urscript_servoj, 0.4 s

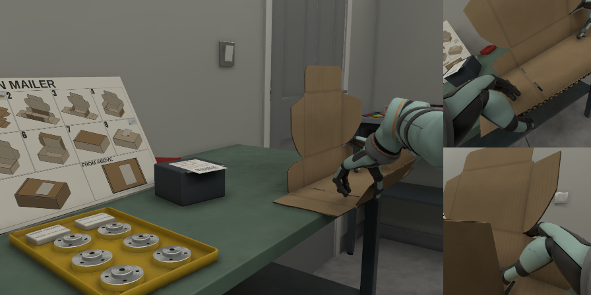R joints 35 35 -50 70 18 18 59, 573 -98 37, 33 77 -54, 81 5 58, 81, tips 19 -8 104, 18 81 106, 3 90 105. L joints 21 53 -45 122 41 -68 93, 408 165 30, 2 -34 -94, -100 -5 0, 48, tips 13 -9 104, 18 -70 105, 4 -70 105. Torso joints 316. Base. Camera 68 985 276, 65 -74 -18, -75 -66 0
servoj([0.6056, 0.6114, -0.8790, 1.2208, 0.3227, 0.3146, 1.0234]) # right
rq_move(0) # right
set_thumb([0.019, -0.008, 0.104]) # right
set_index([0.018, 0.081, 0.106]) # right
set_middle([0.003, 0.090, 0.105]) # right
servoj([0.3673, 0.9288, -0.7770, 2.1278, 0.7089, -1.1911, 1.6283]) # left
rq_move(102) # left
set_thumb([0.013, -0.009, 0.104]) # left
set_index([0.018, -0.070, 0.105]) # left
set_middle([0.004, -0.070, 0.105]) # left
set_torso([0.316])
set_base([0.000, 0.000, 0.0000])

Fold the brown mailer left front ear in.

servoj([0.5848, 0.5714, -0.8607, 1.1745, 0.2899, 0.3522, 0.9665]) # right
set_thumb([-0.003, -0.035, 0.086]) # right
set_index([0.018, 0.081, 0.105]) # right
servoj([0.3750, 0.9380, -0.7737, 2.1149, 0.7219, -1.1756, 1.6155]) # left
rq_move(104) # left
set_middle([0.004, -0.069, 0.105]) # left
